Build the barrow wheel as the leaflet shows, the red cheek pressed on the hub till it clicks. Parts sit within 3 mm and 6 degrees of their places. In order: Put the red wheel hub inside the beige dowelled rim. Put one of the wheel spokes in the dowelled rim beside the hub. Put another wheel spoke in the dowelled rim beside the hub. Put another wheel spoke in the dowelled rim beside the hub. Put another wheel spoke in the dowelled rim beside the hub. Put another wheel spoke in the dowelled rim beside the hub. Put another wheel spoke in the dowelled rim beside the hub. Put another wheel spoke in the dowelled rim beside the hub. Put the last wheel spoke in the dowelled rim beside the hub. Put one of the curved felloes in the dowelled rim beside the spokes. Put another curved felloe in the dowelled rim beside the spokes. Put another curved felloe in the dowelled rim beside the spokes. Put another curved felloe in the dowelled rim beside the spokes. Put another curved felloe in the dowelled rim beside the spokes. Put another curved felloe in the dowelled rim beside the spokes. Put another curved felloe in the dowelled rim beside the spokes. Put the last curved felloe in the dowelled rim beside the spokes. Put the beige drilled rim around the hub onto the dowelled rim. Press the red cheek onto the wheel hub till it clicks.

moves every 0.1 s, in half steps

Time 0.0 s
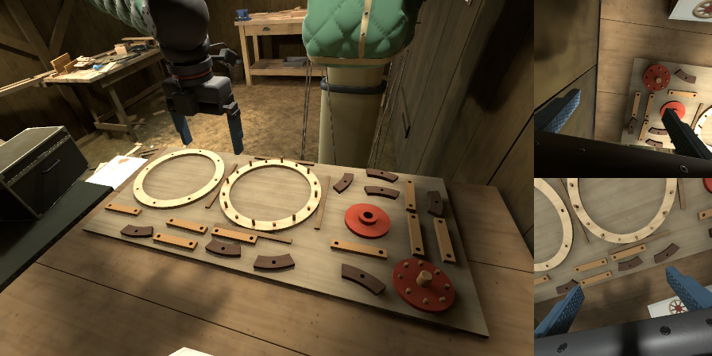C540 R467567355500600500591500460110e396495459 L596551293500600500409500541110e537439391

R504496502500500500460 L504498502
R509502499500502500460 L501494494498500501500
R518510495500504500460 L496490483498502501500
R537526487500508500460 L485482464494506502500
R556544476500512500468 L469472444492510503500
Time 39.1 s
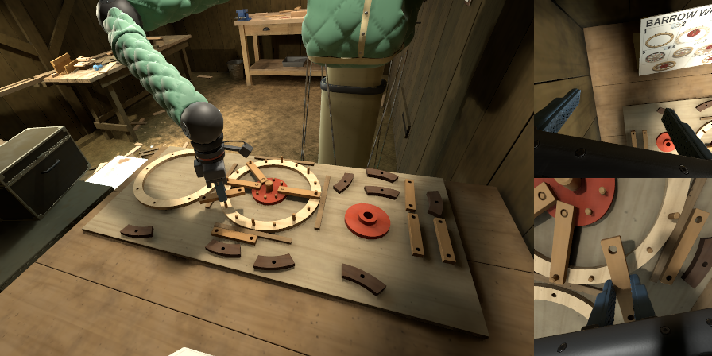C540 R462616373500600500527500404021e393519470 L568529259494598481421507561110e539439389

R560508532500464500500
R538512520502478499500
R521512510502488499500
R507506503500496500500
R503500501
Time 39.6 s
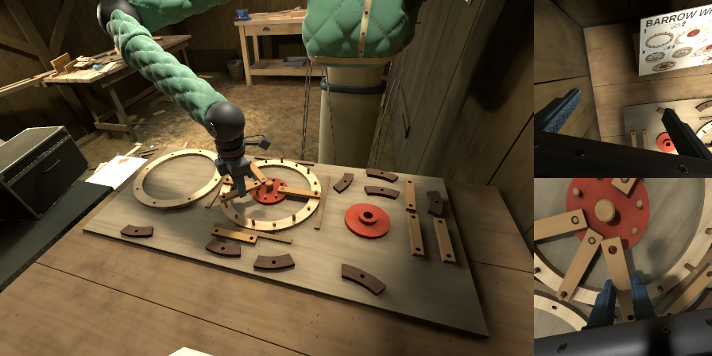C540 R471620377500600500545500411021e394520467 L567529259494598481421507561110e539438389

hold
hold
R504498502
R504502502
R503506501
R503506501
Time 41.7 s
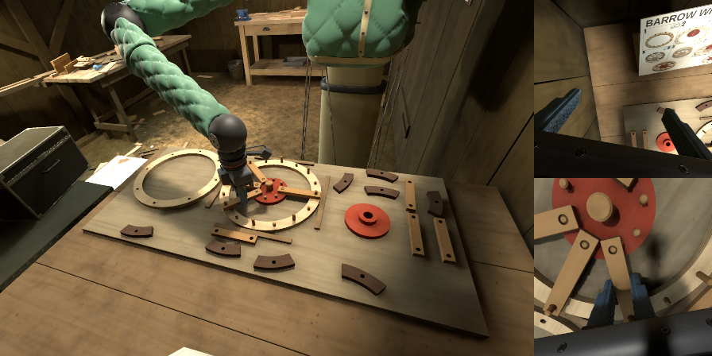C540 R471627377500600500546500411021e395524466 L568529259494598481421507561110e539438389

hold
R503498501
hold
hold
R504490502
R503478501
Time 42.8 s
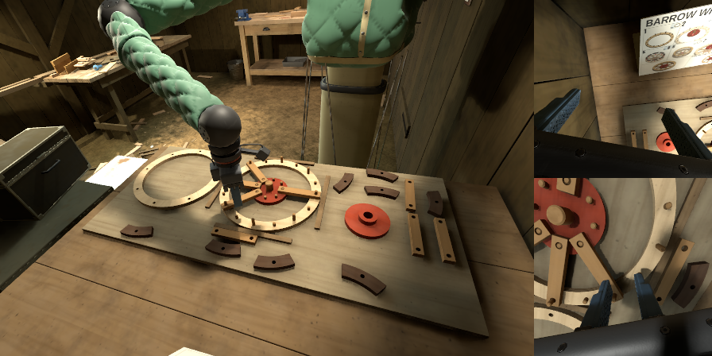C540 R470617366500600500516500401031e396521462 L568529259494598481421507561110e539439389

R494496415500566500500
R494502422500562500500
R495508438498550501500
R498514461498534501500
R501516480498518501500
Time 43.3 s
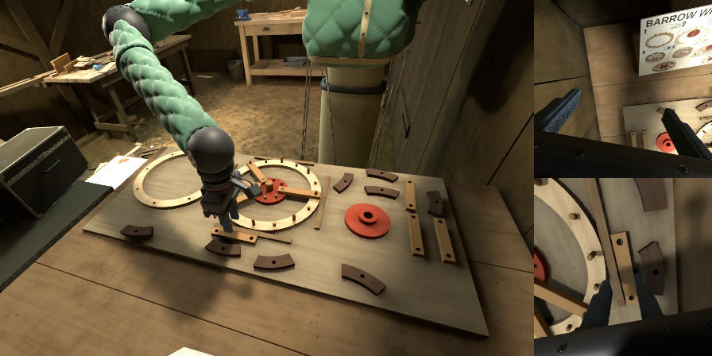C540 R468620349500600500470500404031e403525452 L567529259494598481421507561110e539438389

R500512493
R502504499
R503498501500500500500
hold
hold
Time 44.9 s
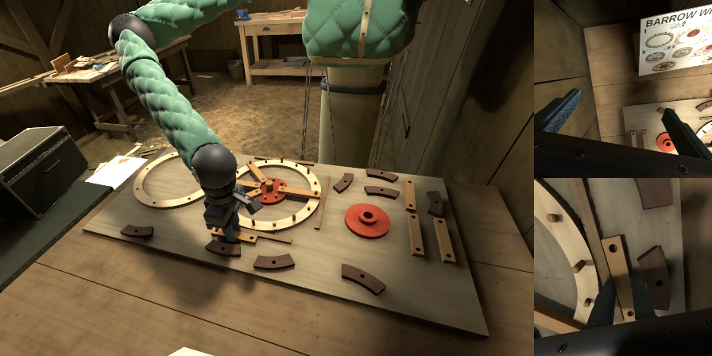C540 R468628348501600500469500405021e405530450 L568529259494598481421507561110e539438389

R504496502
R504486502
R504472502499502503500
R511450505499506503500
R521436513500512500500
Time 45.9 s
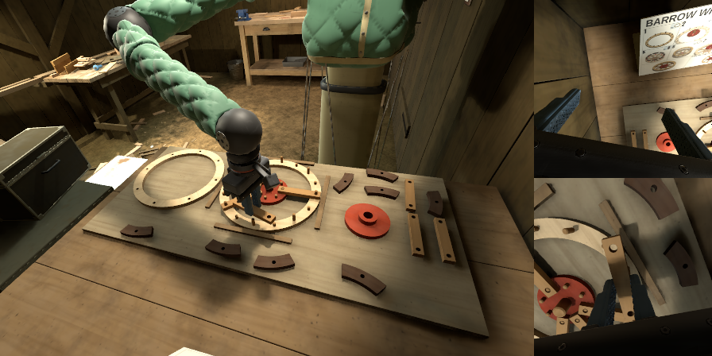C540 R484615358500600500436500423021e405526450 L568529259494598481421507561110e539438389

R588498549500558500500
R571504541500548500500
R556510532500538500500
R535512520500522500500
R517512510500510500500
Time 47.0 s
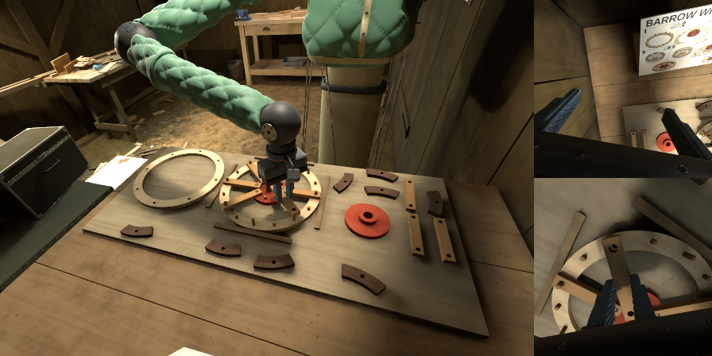C540 R501618368500600500411500455021e408534448 L568529259494598481421507561110e539438389

R501506502
R501506502
R503506501e506502491
R503508501
R503506501500502500500
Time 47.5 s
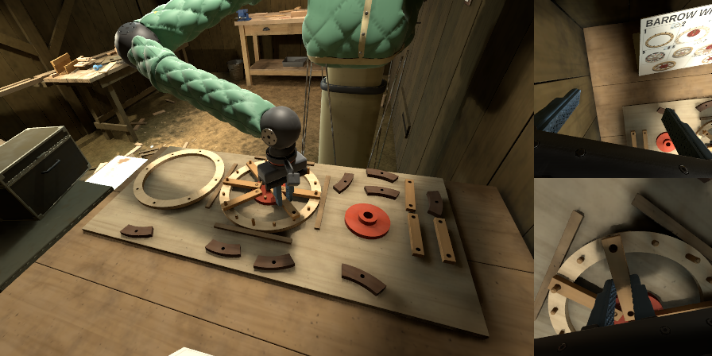C540 R501621368500600500411500455021e409534448 L568529259494598481421507561110e539439389

R503506501
R503506501
R501508502
R502508503
R504508502
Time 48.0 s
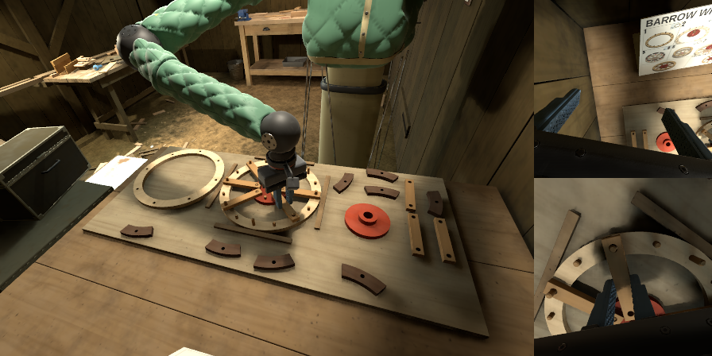C540 R501624368500600500411500455021e409536448 L568529259494598481421507561110e539439389

R503508501
R503506501
R502504503
hold
hold
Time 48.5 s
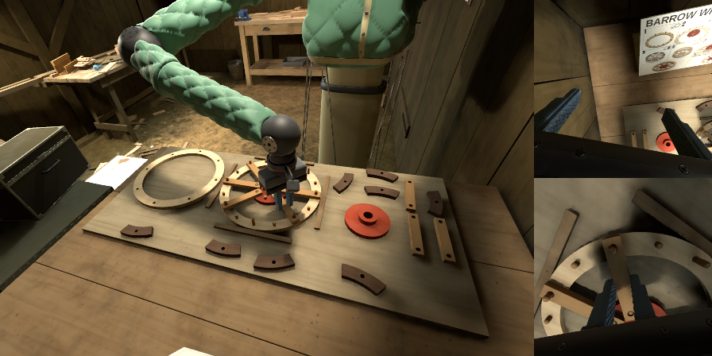C540 R501625368500600500411500455021e409537448 L568529259494598481421507561110e539439389

R503500501500500500515
R503500501500500500510
hold
hold
R503488501
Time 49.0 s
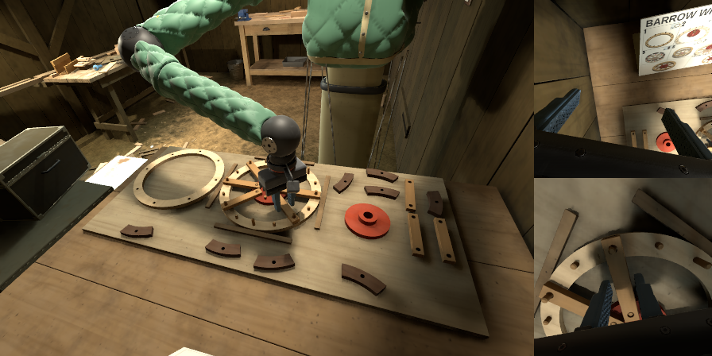C540 R501626368500600500411500455031e410537448 L567529259494598481421507561110e539439389

R503476501
R515466497500504500505
R536458493500510500500
R566462480501518502500
R597478469501526502500
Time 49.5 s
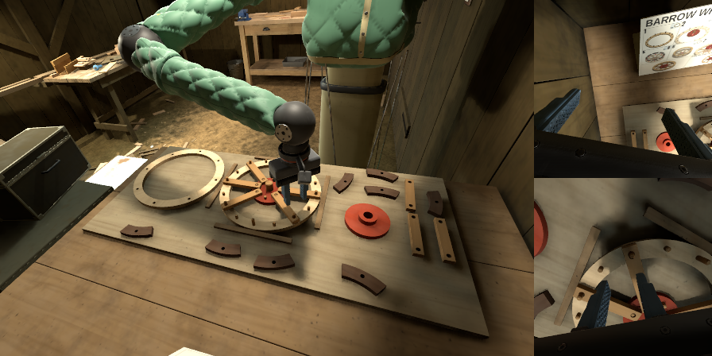C540 R511617364500600500406500465036e413535443 L568528259494598481421507561110e539439389

R615494463500532500500e581524419
R620498460500534500500e587528422
R623496461500536500500
R624498462500536500500
R624496462498536501500
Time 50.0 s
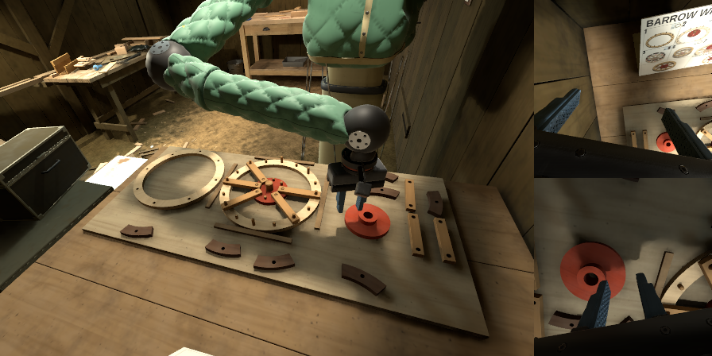C540 R543617353500600501400500497036e436543423 L568529259494598481421507561110e539438389

R622496463498536501500
R620498463497534499500
R612498463497532499500
R597506468500528500500
R573518480500522500500
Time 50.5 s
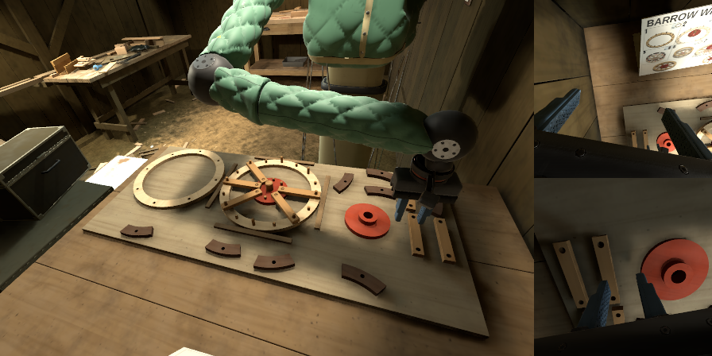C540 R573619344500600501404499526036e464549409 L568529259494598481421507561110e539438389

R545524489497514499500
R521520495497506499500
R503514501
R499504503
hold
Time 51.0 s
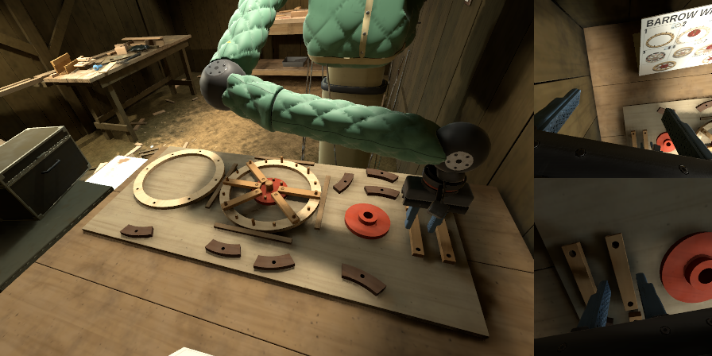C540 R577623342500600500405500531036e470553407 L568529259494598481421507561110e539438389

hold
hold
hold
hold
R495496503
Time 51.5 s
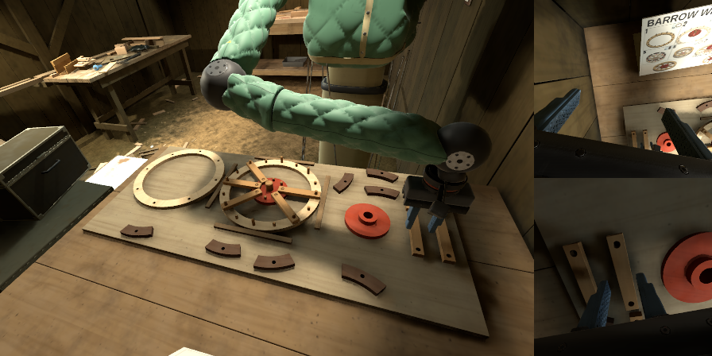C540 R577623342500600500405500530036e471553407 L568529259494598481421507561110e539438389

R493496504
hold
hold
hold
R502508503
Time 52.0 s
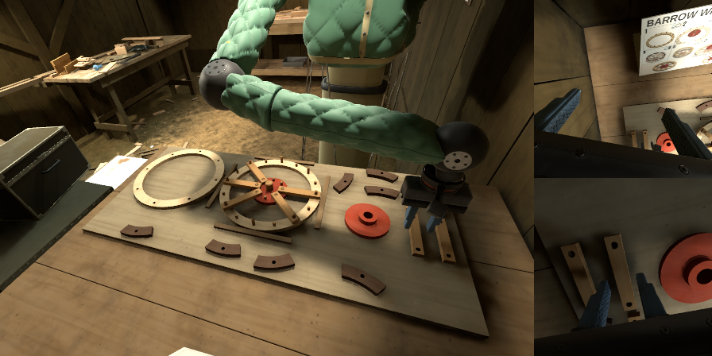C540 R576623342500600500405500530036e470553407 L568529259494598481421507561110e539438389

R502520503
R501526502
R499526503
R498518504
R498506504500502500464
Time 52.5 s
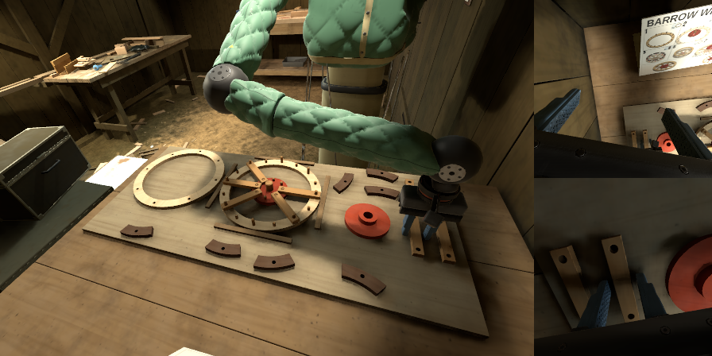C540 R577630342500600500405500531036e471556408 L568529259494598481421507561110e539438389

R499498503
hold
hold
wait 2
R499494503
R499484503
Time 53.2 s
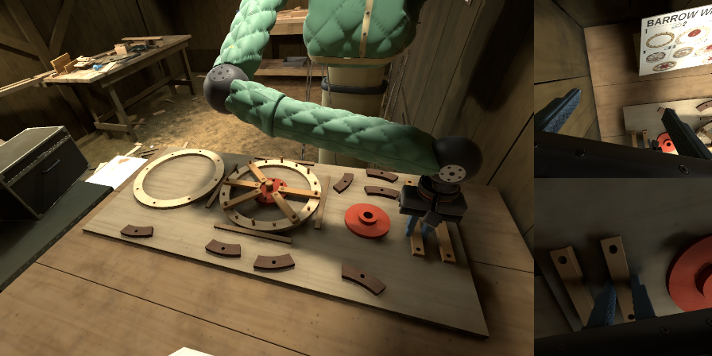C540 R577630342500600500405500531021e471556408 L568529259494598481421507561110e539438389

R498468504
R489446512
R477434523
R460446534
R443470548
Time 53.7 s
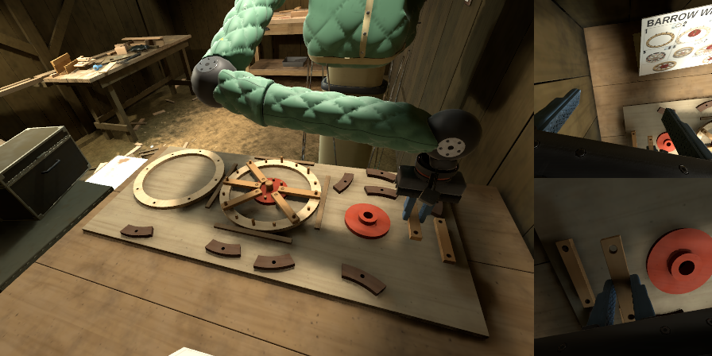C540 R572618346500600500405500531021e464550409 L568529259494598481421507561110e539438389

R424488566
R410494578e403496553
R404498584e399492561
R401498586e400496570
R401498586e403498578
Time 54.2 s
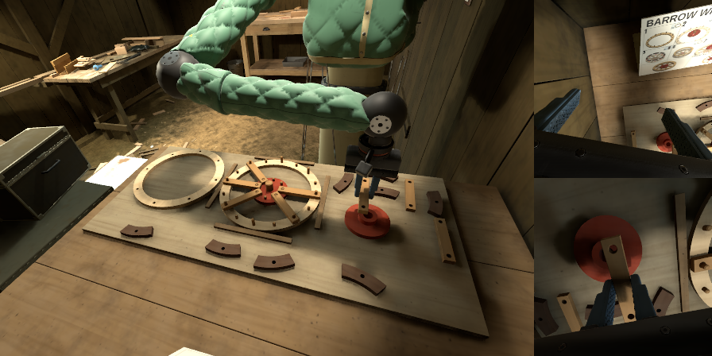C540 R548616366500600499405500531022e438549424 L568529259494598481421507561110e539438389

R403498585e405492581
R403500585
R401500586
R401498586
R403498585
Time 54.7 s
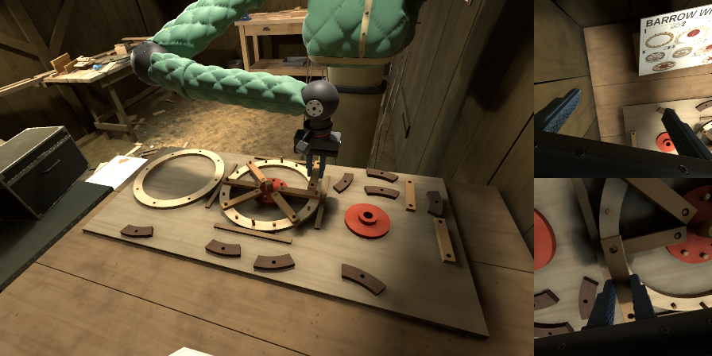C540 R521616389500600499405500531021e413546449 L568529259494598481421507561110e539439389

R406500583e425476604
R416500576e435472597
R429502562e450478584
R448508547e465488567
R469512528
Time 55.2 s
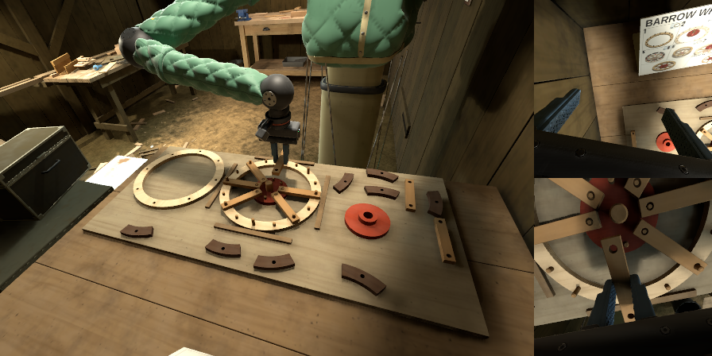C540 R499617407500600500405500531021e396540474 L567528259494598481421507561110e539439389

R487514513
hold
R501502502
hold
hold
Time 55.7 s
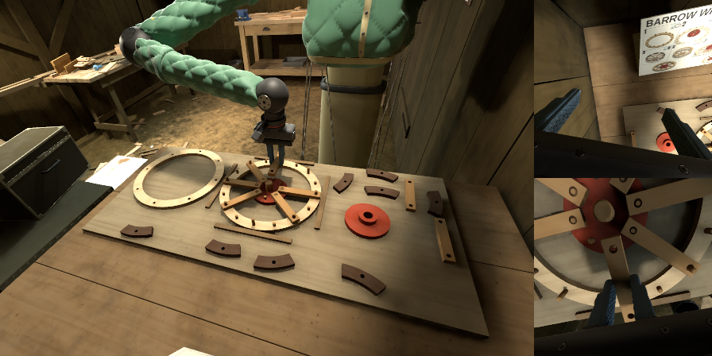C540 R497620409500600500405500531021e395541477 L568529259494598481421507561110e539439389

hold
hold
R506498501
R507498500
hold
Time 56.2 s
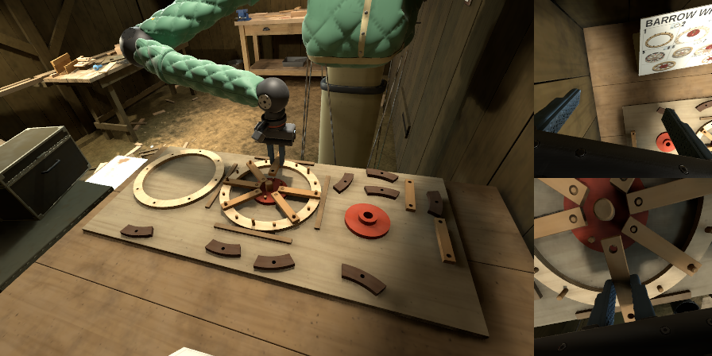C540 R498620409500600500405500531021e396541477 L567529259494598481421507561110e539439389

hold
hold
hold
R503500501
R503502501
R503504501
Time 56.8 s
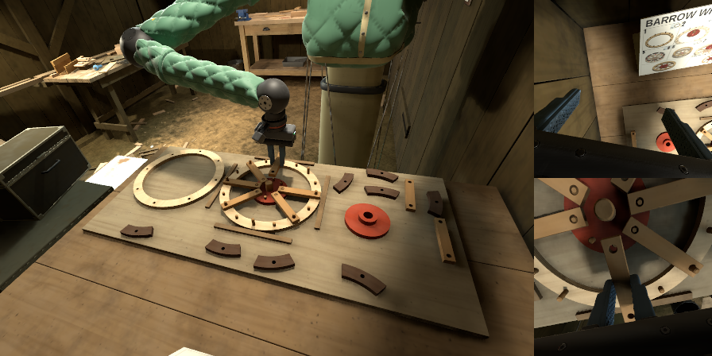C540 R498620408500600500405500531021e396541476 L568529259494598481421507561110e539439389

R503506501
R503508501
R504508502
R504508502
R503508501
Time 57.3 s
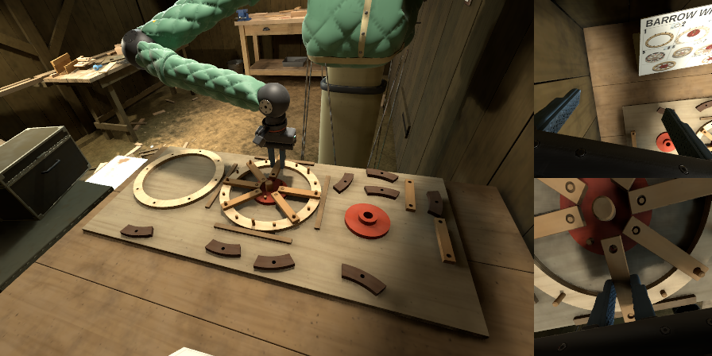C540 R498623408500600500405500531021e396542477 L568529259494598481421507561110e539439389

R503506501
R503508501
R503508501
R503508501
R503506501
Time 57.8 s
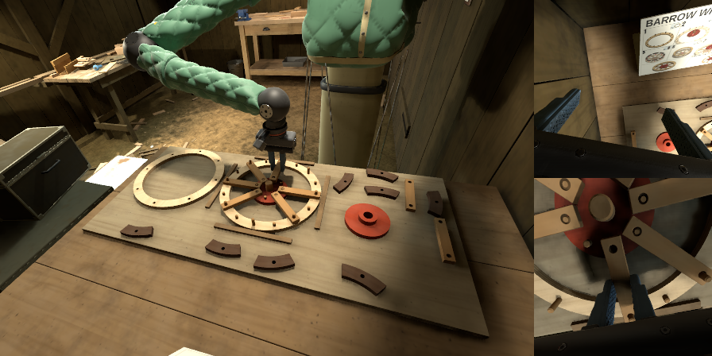C540 R498626408500600500405500531021e397544477 L568529259494598481421507561110e539439389

R501504502
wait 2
R504500502
hold
R504500502500498500515
R504500502500498500510
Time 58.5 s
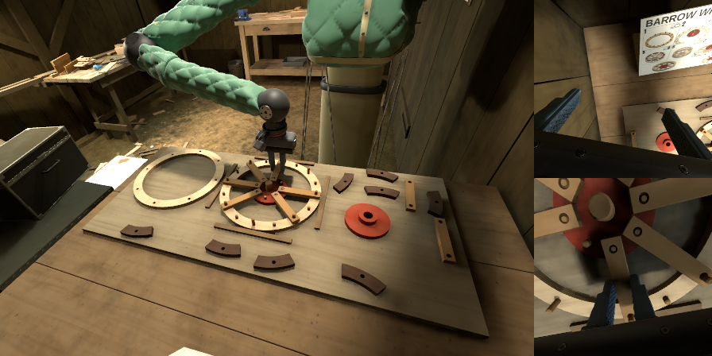C540 R498627408500600500405500531021e397544477 L568529259494598481421507561110e539439389

R503500501500500500500
R503498501
R503492501
R504480502
R512466499e500484486
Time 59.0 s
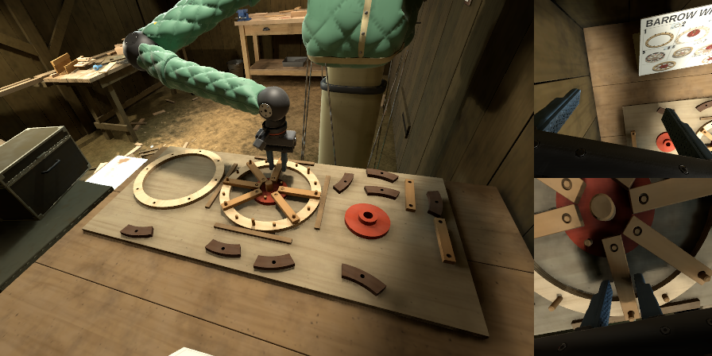C540 R498624408500600500405500531031e397544477 L568529259494598481421507561110e539439389

R530452492500500500504
R556454479
R587472468500502500500
R610488460e567530395
R621496457501502502504e579532389
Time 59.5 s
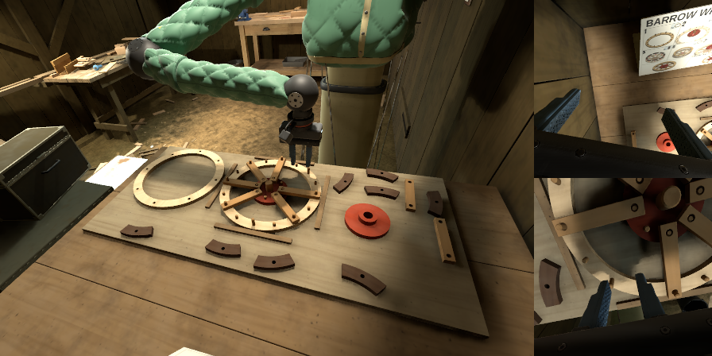C540 R515617402500600500405500532034e406546459 L568529259494598481421507561110e539439389

R624498455e587534393
R624498455500502500497e593534401
R623498458499504498500e597530408
R622496459
R625496457498502501500
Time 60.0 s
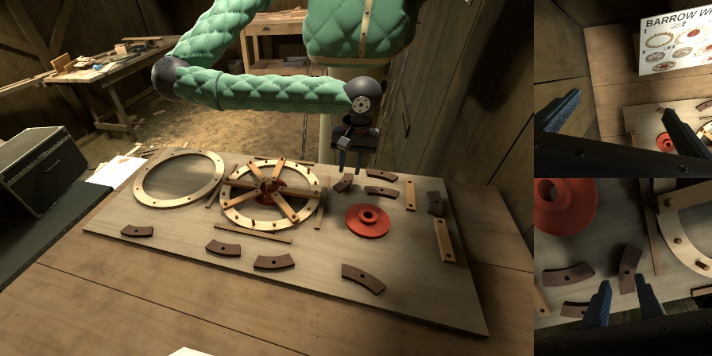C540 R552617388500600501406500534032e431554432 L568529259494598481421507561110e539438389

R626498454498502501500
R621498454
R616498458499502498500
R605502463499502498500e595510451
R579514474
